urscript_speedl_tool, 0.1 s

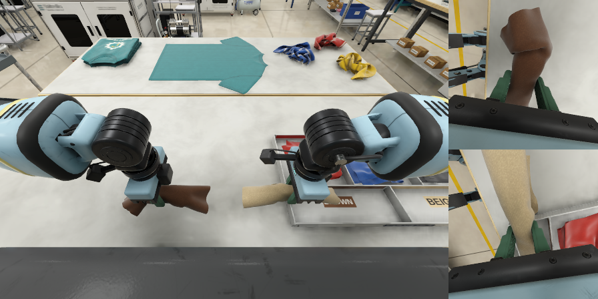R 168 416 185, 0 100 0, 0 0 100, 28. L -158 415 185, 0 100 0, 0 0 100, 42. Base. Head 0 52. Camera 1361, 0 79 62, 100 0 0

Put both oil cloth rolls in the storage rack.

speedl(in_tool([0.000, 0.000, 0.000, 0.00, 0.00, 0.00]), a=5) # right
rq_move(213) # right
speedl(in_tool([0.000, 0.000, 0.000, 0.00, 0.00, 0.00]), a=5) # left
rq_move(180) # left
set_base([-0.001, -0.012, 0.00])
set_head([0.00, 0.00])
